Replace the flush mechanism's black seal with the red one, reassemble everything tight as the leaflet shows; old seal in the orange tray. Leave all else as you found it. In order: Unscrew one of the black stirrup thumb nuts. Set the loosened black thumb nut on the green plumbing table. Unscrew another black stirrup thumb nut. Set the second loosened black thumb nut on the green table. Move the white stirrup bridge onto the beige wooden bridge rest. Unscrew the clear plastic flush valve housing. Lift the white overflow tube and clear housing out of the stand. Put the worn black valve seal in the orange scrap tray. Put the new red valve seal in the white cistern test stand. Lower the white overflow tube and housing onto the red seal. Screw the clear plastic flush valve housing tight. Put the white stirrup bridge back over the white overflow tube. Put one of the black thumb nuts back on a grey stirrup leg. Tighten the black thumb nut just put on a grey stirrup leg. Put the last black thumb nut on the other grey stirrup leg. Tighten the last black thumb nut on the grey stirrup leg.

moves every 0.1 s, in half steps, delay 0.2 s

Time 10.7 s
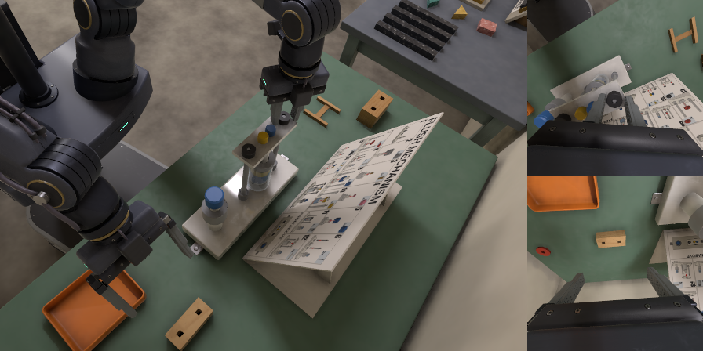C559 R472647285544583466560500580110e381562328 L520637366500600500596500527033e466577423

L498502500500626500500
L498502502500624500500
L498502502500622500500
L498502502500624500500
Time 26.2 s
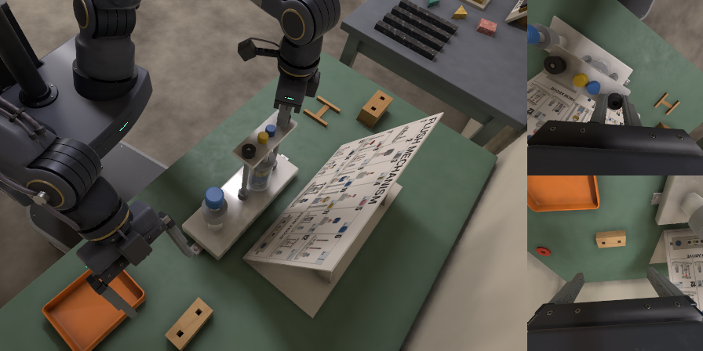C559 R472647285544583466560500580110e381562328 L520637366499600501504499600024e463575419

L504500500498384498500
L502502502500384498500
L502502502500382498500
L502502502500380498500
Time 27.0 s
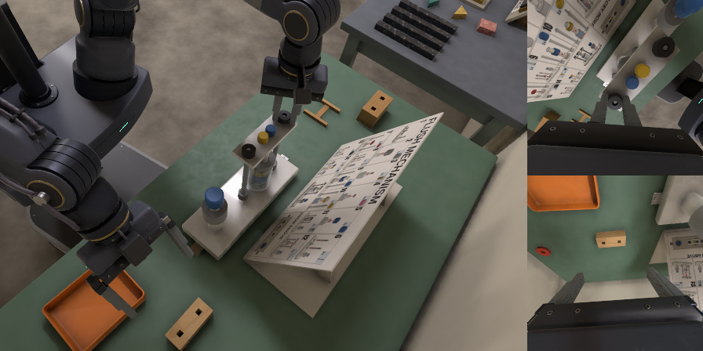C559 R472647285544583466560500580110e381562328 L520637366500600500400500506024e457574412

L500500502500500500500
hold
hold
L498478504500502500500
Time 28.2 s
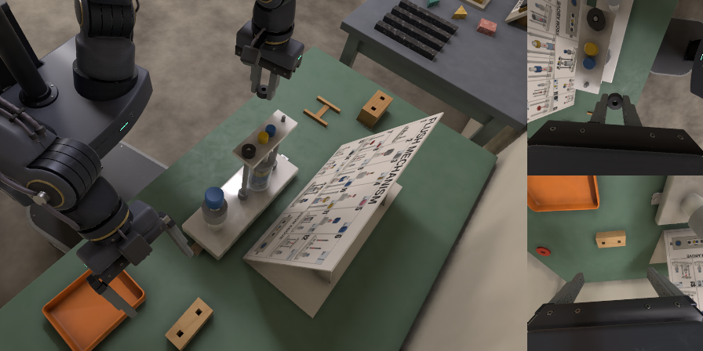C559 R472647285544583466560500580110e381562328 L507631377501600500416501554024e448565426

L486590512500598500500
L492600508500598500500
L492604506500598500500
L492608504500600500500
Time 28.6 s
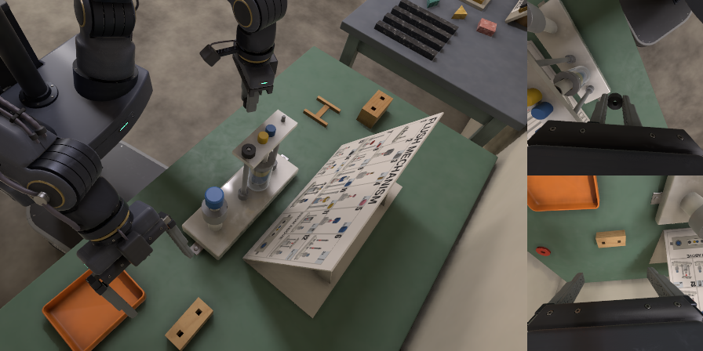C559 R472647285544583466560500580110e381562328 L502647381500600500472500596024e448565433

L494604504498596500500
L496602506498590500500
L496598506500582500500
L496584504500560500500e538526496
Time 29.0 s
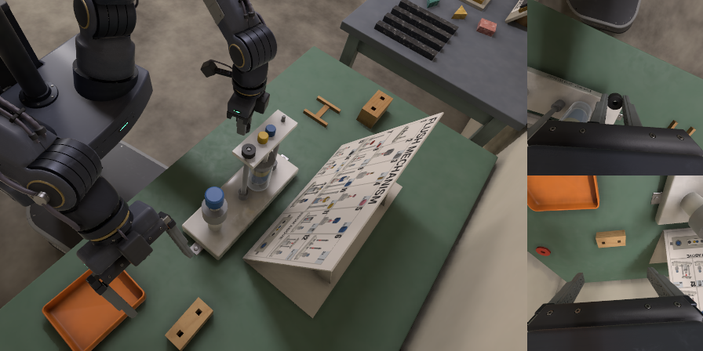C559 R472647285544583466560500580110e381562328 L501669382499600500541500591024e456569431

L498566502500536498500
L498554504500518498500
L500546502500506500515
L500528500500502500513
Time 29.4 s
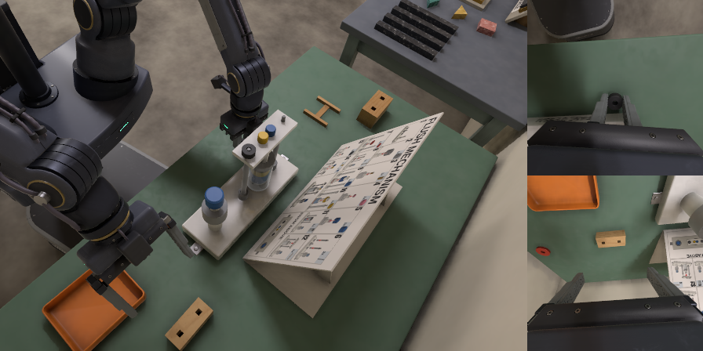C559 R472647285544583466560500580110e381562328 L501685382500600500572500570024e465575429

L500512500
hold
hold
hold
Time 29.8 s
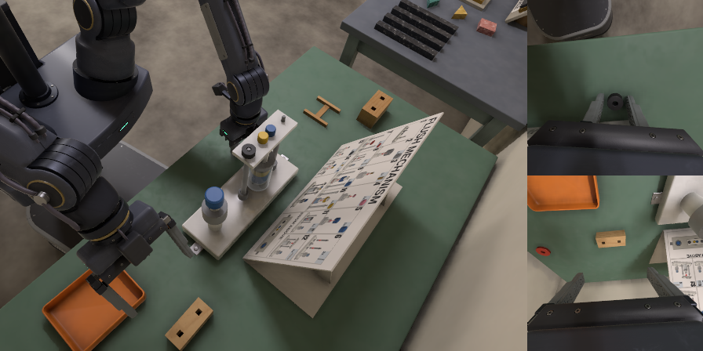C559 R472647285544583466560500580110e381562328 L501691382500600501574500567037e468578426

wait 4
L500500500
hold
hold
hold
L500476500
L498448498498504500500
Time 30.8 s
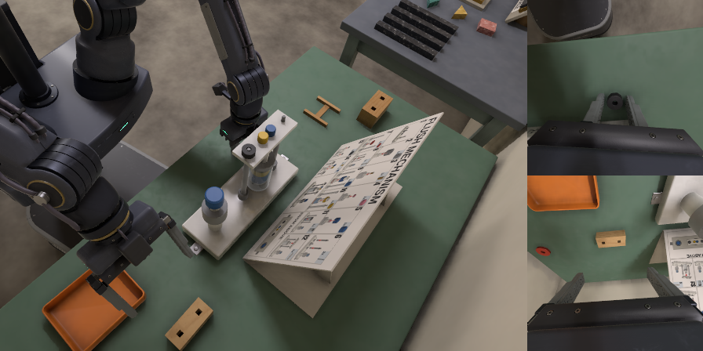C559 R472647285544583466560500580110e381562328 L501690382500600501574500567037e468578427

L496420494498522500500
L492404490500546500503
L488398490500570500500
L486398488500586500500
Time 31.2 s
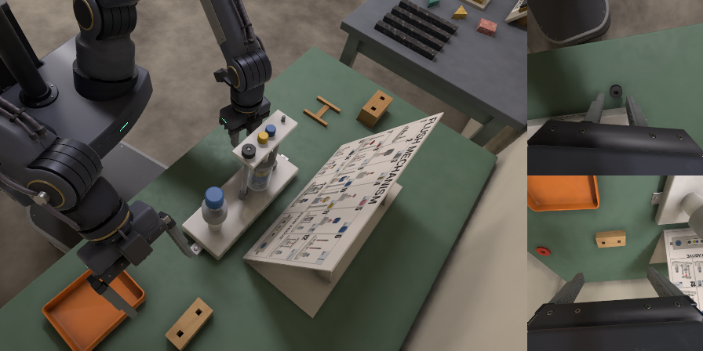C559 R472647285544583466560500580110e381562328 L501678381500600500581500559037e464574431

L486400490502592500500
L486402490502594500503
L486400488500596500496
L486406484500594500500
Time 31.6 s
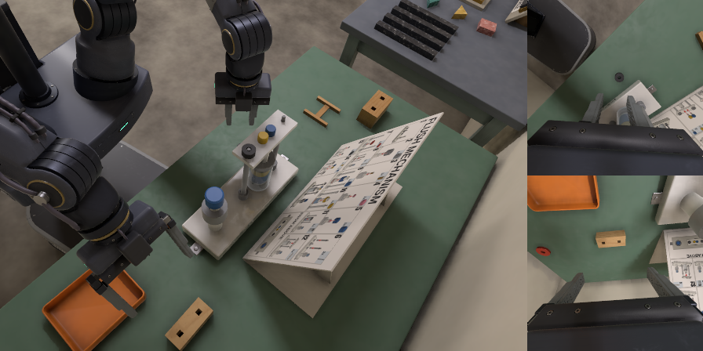C559 R472647285544583466560500580110e381562328 L498656379500600500600500502041e458569438

L492418474500592500500
L498432460500592500505
L506448444500592500500
L512458430500596500500
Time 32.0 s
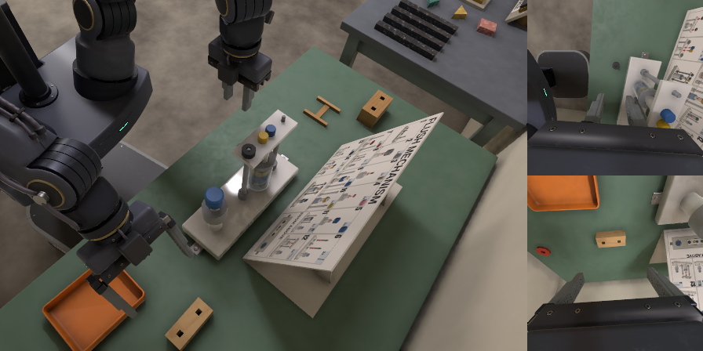C559 R472647285544583466560500580110e381562328 L496637375500600500579499439036e455568442

L520472416502594500500
L522484406500592500500
L522494408500586500500
L520500422500576500500
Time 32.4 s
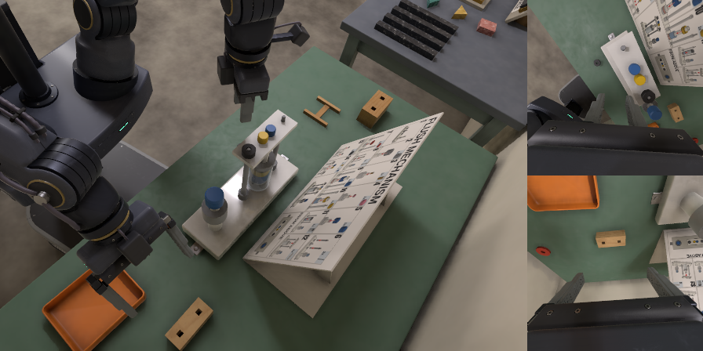C559 R472647285544583466560500580110e381562328 L499628359500600500522500402036e463573431

L514514448500550498500
L506524474498524498500
L502520492498508498500
L500510500498502500500
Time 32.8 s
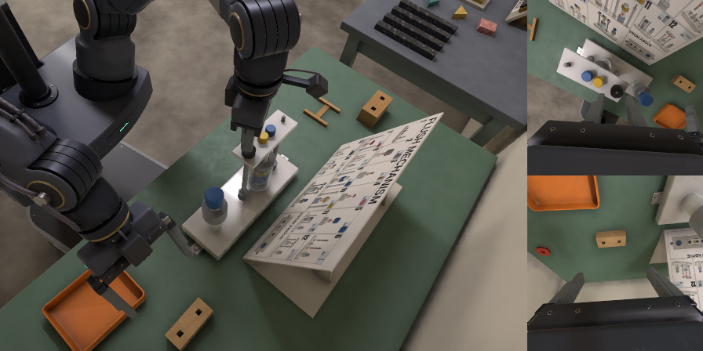C559 R472647285544583466560500580110e381562328 L503629345500600501476501403036e469582415

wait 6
L496502502
hold
hold
hold
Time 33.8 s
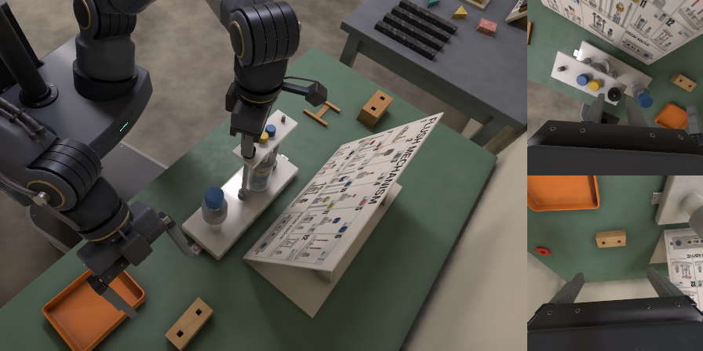C559 R472647285544583466560500580110e381562328 L503630345500600500474500403036e470583415

L498518504
L498532504
L500536504
L500532504
L498522504
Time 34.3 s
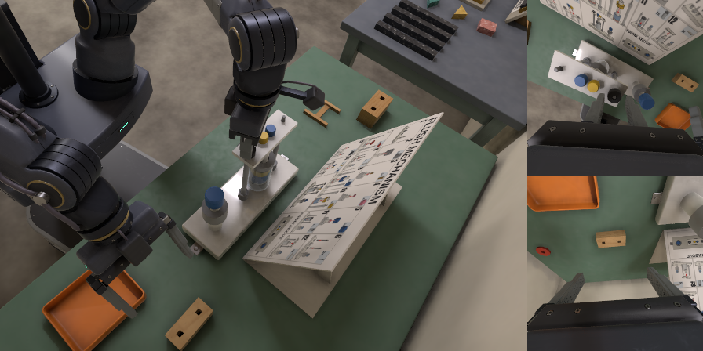C559 R472647285544583466560500580110e381562328 L503634345500600500474500403036e470583415

hold
hold
L498500502500500500480
hold
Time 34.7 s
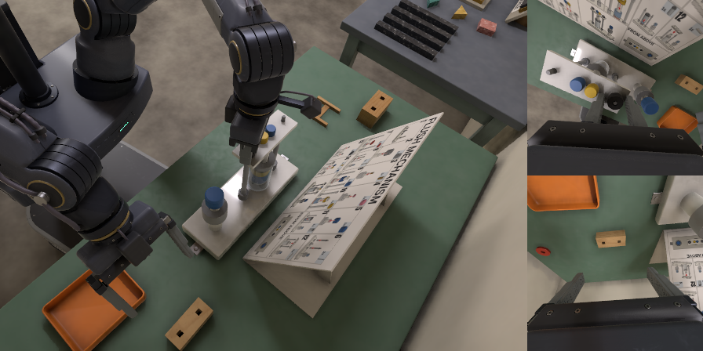C559 R472647285544583466560500580110e381562328 L503638345500600500474500403036e471583416

hold
hold
hold
L498502502
hold
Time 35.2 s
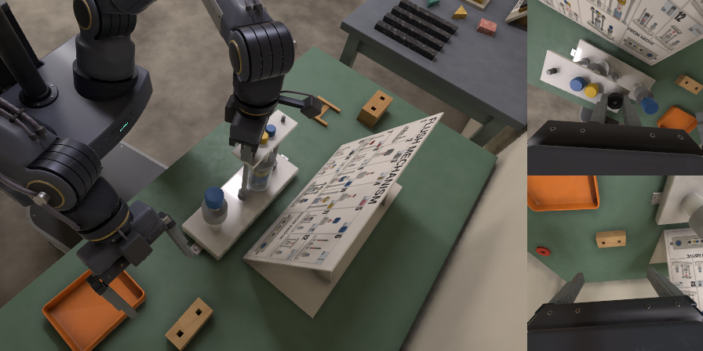C559 R472647285544583466560500580110e381562328 L503638345500600500474500403024e471583416

hold
L498502502500454500500
L498502502500408500500
L498502502500384500500
L496502502500386500500
L496502502500386500500
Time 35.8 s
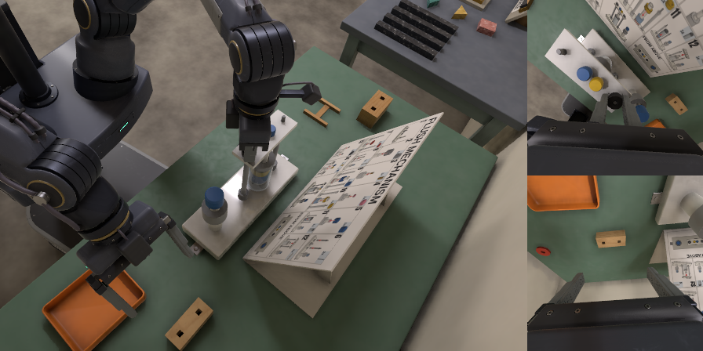C559 R472647285544583466560500580110e381562328 L503638345500600500517500401024e470582416

L498502502500386500500
L498502502500384500500
L498502502500382500500
L498502502500382500500
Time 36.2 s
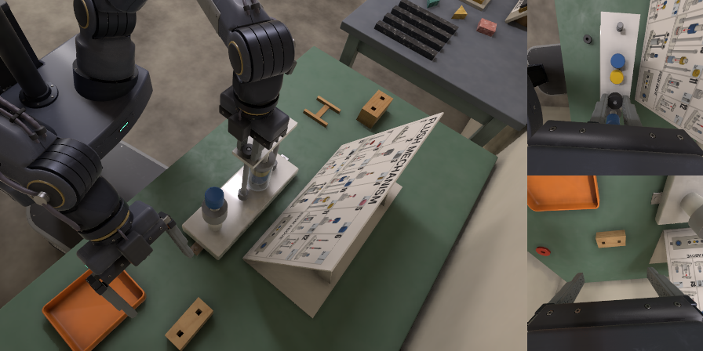C559 R472647285544583466560500580110e381562328 L503638345500600500584500445024e466580414

L498502502500386500500
L498502502500384500500
L498502502500384500500
L498502502500386500500
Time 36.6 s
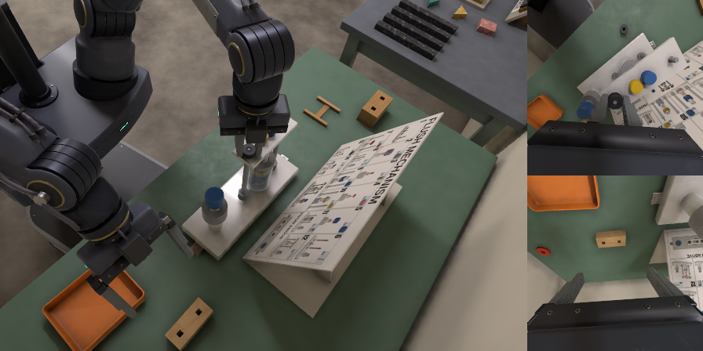C559 R472647285544583466560500580110e381562328 L503638344500600500596500527024e462578412

L498502502500382500500
L498502502500386500500
L498502502500384500500
L498502502500384500500e488498492
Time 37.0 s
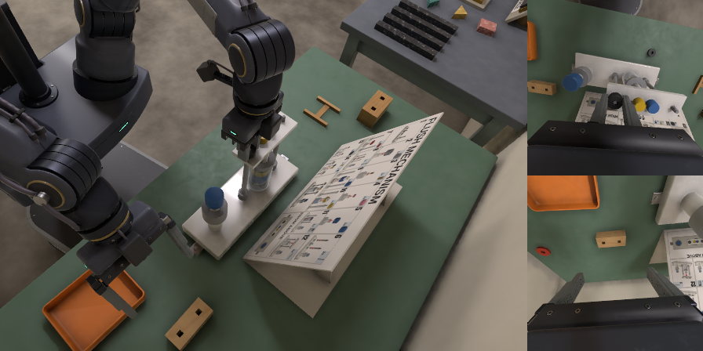C559 R472647285544583466560500580110e381562328 L503637344500600500544500590024e459576409

L498502502500384500500
L500502502500384500500
L500502502500386500500
L500502504500386500500
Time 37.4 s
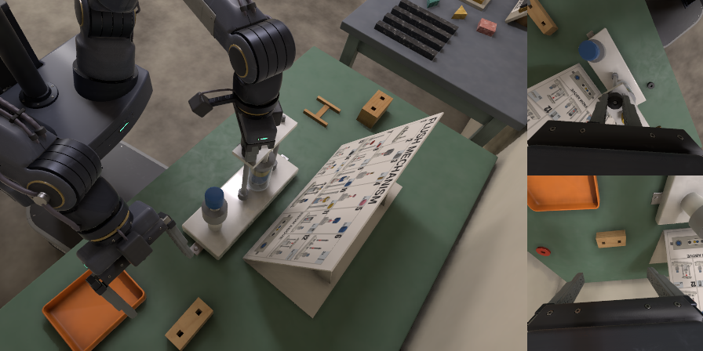C559 R472647285544583466560500580110e381562328 L503637344500600500463500593024e456576407

L500502504500384498500
L498502504500382498500
L498502504500390500515
L498502504500432500509
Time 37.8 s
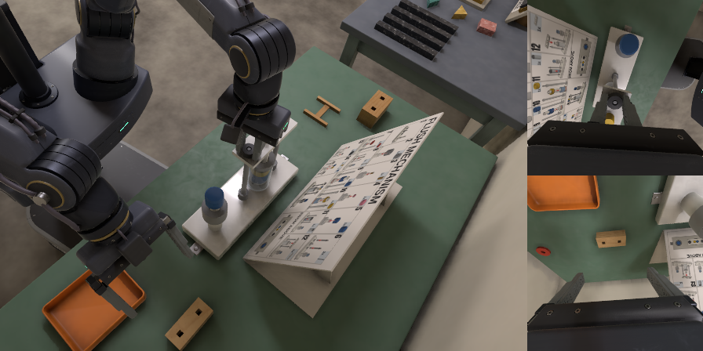C559 R472647285544583466560500580110e381562328 L503637345500600500406500534024e452575404

hold
L498502504500496500500
hold
hold
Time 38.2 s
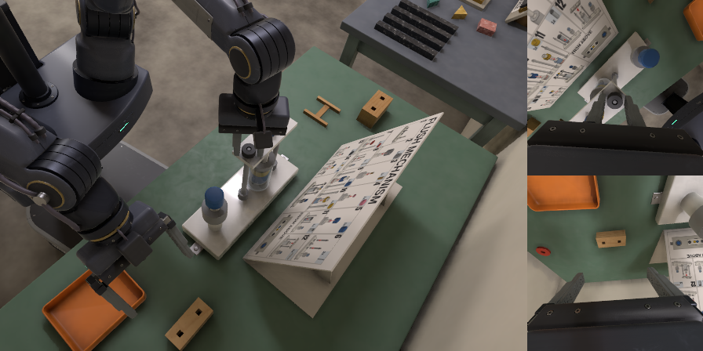C559 R472647285544583466560500580110e381562328 L503638345500600500400500494035e450575402

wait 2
L498502504500550498500
L498502504500600498500
L500500502500624500500
L500502502500622500500
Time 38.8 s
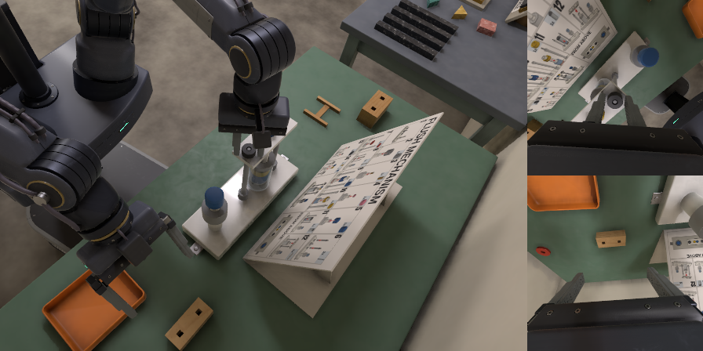C559 R472647285544583466560500580110e381562328 L503638345500600500400500506033e450575403

L498502502500626500500
L496502502500626500500
L498502502500624500500
L500502502500624500500
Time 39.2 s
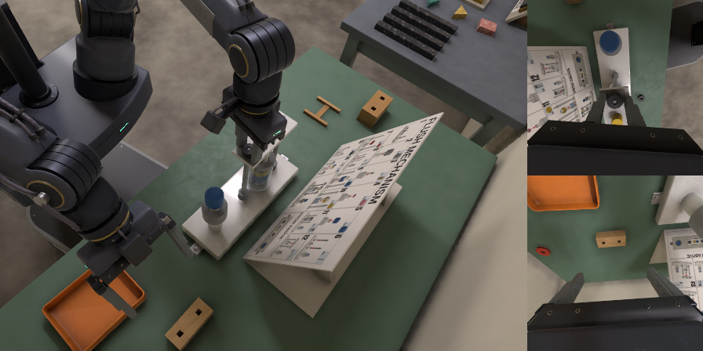C559 R472647285544583466560500580110e381562328 L504638345500600500442500582033e454575406

L498502502500626500500
L498500502500622500500
L498500502500622500500
L498500502500626500500
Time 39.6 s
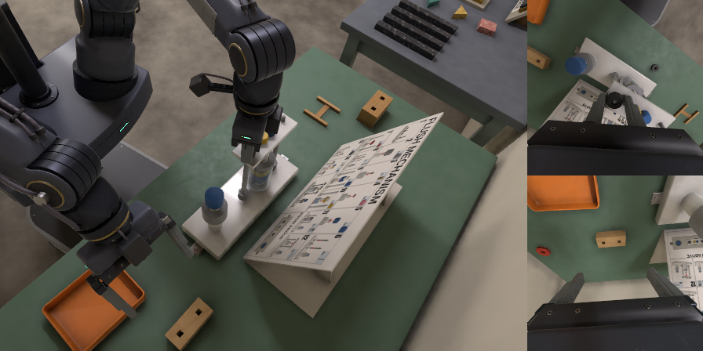C559 R472647285544583466560500580110e381562328 L503638344500600500529500596033e458576409

L498502502500624500500
L498502502500626500500
L498502502500624500500
L498502502500624500500
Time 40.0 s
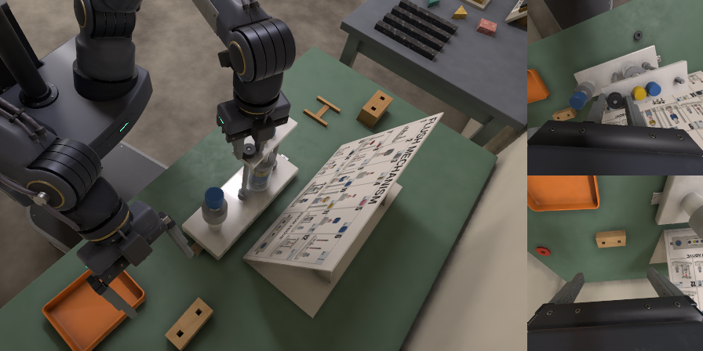C559 R472647285544583466560500580110e381562328 L503637344500600500593500538033e462578412

L498502502500624500500
L498502502500626498500
L498502504500624498500
L498502502500622500500
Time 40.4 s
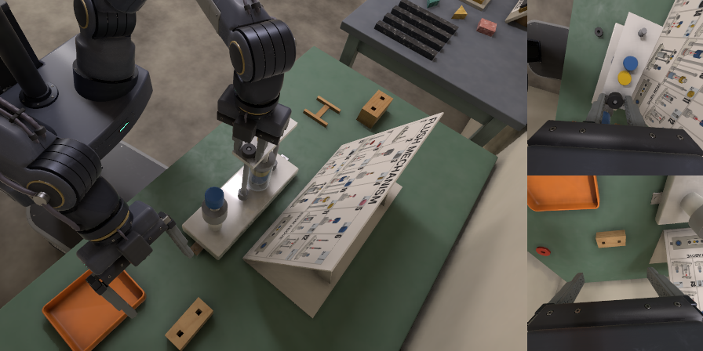C559 R472647285544583466560500580110e381562328 L503637345499600500587500451033e465580413

L498504502500622500500
L498502500500620500483
L498502502500584500500
L498502502500546500500
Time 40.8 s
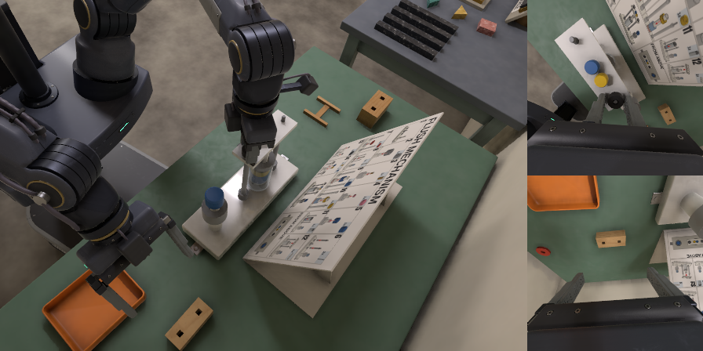C559 R472647285544583466560500580110e381562328 L503637345500600500516500401033e469582415

L498502502500518500500
hold
hold
hold
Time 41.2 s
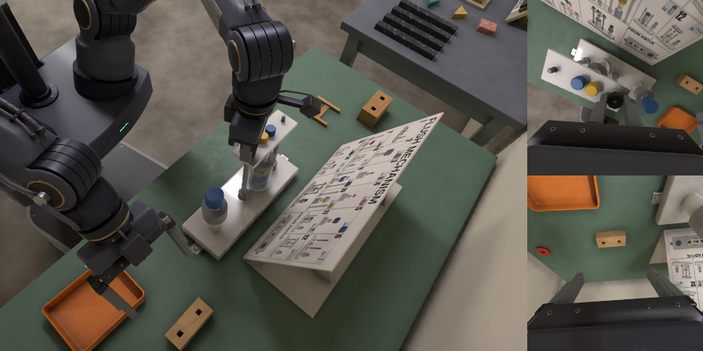C559 R472647285544583466560500580110e381562328 L503637345500600500474500403026e470583416

hold
L498502502500454500500
L498502504500406500500
L498502504500384500500
L498500502500384500500e488490492
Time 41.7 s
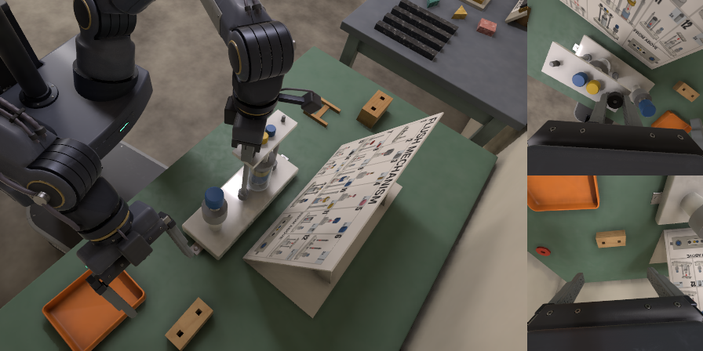C559 R472647285544583466560500580110e381562328 L503637345500600500495500400026e470583416

L498500504500382500500
L498500504500384500500
L498502504500384500500
L498502504500384500500
